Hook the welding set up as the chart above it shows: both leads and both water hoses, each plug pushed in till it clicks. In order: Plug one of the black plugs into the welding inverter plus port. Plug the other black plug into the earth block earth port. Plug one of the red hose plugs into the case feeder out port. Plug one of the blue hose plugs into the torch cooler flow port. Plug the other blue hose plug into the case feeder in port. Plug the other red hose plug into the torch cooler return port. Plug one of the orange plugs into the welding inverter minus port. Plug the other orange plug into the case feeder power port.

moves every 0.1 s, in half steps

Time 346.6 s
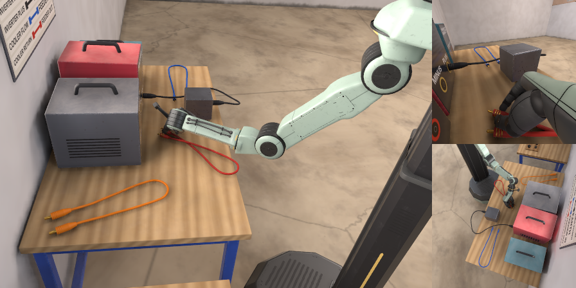C538 R466728562452582532558501582001t522540648i522568649m508552581r487549572e560678489

hold
Rm500500497r500501497
hold
Rm500501498r500501498
hold
R501508504m500502499r500502499
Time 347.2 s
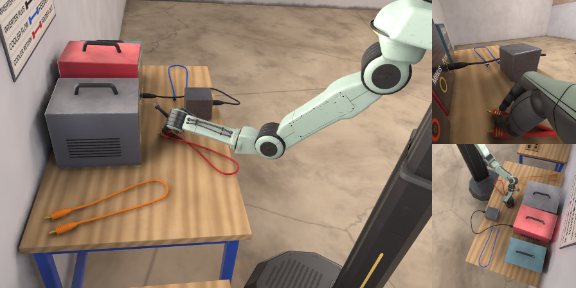C538 R466728562452582532558501582002t522540648i522568649m508553577r487550568e560678489

R501502504
R501494502
R501484502
R500482500t500508498i501494498m500500499
Rt500504499i500497499
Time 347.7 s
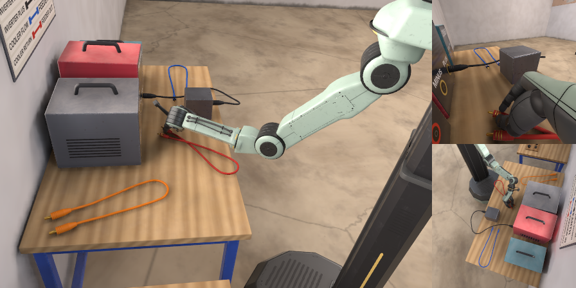C538 R467726563453582532558501581000t520542647i523568649m508554576r487552567e560678489

Rt500498501m500500501r500499501
Rt500499501i499501501
Rt499496502i499505502m499498514r500496512
Rt499500502i499502502r500497512
Rt499501501i499505501
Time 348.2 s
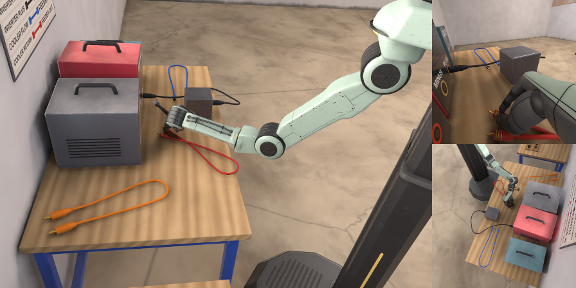C538 R467725563453582532558501581000t520543648i522568650m508552587r487548577e560678489

Rt500504500m500501503
Rt500505500
hold
Rt500504500i500502500
Rt500503499i500497500m500500499r500500499
